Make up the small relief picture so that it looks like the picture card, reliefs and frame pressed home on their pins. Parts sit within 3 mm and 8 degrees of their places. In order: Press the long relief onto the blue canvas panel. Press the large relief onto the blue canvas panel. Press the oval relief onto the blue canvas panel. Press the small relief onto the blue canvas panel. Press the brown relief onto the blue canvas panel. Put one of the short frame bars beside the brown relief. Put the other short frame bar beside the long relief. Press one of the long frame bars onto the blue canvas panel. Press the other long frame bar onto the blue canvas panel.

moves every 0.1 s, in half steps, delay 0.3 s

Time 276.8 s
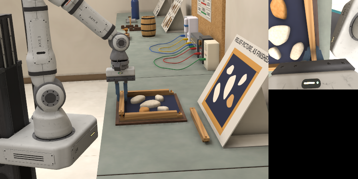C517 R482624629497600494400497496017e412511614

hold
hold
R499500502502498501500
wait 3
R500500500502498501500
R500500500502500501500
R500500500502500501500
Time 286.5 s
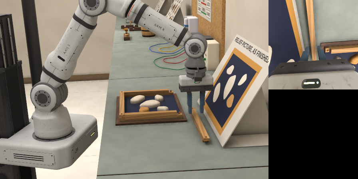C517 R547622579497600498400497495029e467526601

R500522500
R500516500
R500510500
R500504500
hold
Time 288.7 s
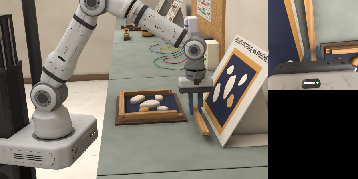C517 R547620580498600498400498496017e465525602

R481488559
R481490561
R481492559
R481494559
R483496560
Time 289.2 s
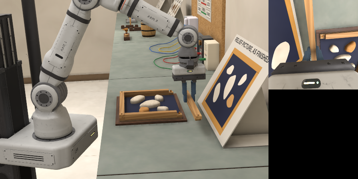C517 R542615595498600497400498495017e458521609

R481498561
R481500559
R481500559
R483502560
R485502561
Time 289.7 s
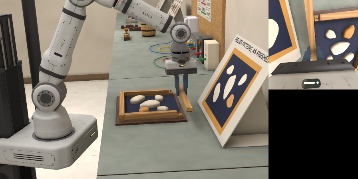C517 R538615610498600497400498495017e454519613

R486506559
R489518552
R493530543
R496528524
R499520508
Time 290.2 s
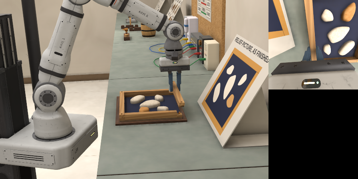C517 R533617627498600497400498495017e452518619

R500510500
hold
hold
hold
R498500499497500501500
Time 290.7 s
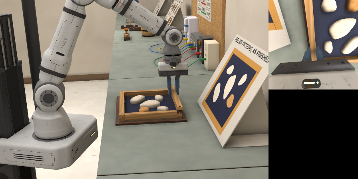C517 R533622630498600497400498495017e454518620

R496502500
hold
R498502499498502499500
hold
R500502500
hold
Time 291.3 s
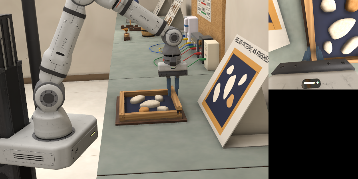C517 R532622630498600496400497495017e454518621

R500502500
hold
R500502500
hold
R499502502
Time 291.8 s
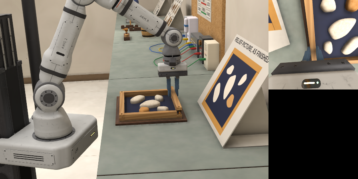C517 R532623630498600495400498496017e454519621

R499502502
R500502500
hold
hold
R500500500498500499500
